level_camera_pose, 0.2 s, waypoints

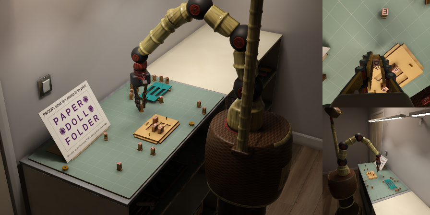R -102 1207 2062, 0 100 1, 94 0 35, 15. Base. Camera 2228, 0 51 86, 100 0 0
R474802765500600501594500535015 B500500500

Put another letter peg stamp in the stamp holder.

R497802745501600500594500465010 B501500500
